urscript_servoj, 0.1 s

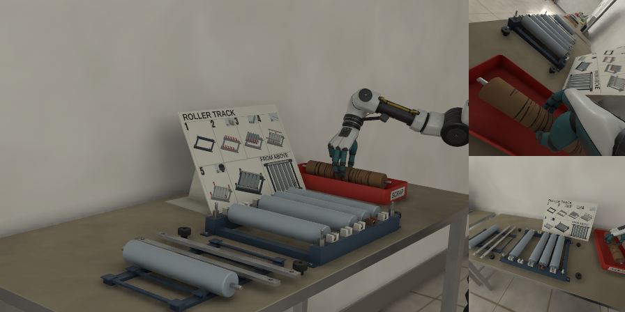R joints 24 32 83 58 -91 -56, 488 -373 65, -5 -7 -100, 55 83 -9, 41, tips 15 18 124, 24 75 125, 6 75 126, -10 42 56, -22 41 51. Torso joints 430. Base. Camera 727 1868 532, 5 -98 -19, -100 -6 5
servoj([0.4247, 0.5641, 1.4434, 1.0158, -1.5853, -0.9754])
rq_move(146)
set_thumb([0.015, 0.018, 0.124])
set_index([0.024, 0.075, 0.125])
set_middle([0.006, 0.075, 0.126])
set_ring([-0.010, 0.042, 0.056])
set_little([-0.022, 0.041, 0.051])
set_torso([0.430])
set_base([0.000, 0.000, 0.0000])

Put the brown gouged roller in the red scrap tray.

servoj([0.4255, 0.5621, 1.4399, 1.0136, -1.5840, -0.9781])
rq_move(185)
set_thumb([0.018, 0.054, 0.113])
set_index([0.022, 0.056, 0.121])
set_middle([0.005, 0.056, 0.119])
set_base([0.000, 0.000, 0.0001])
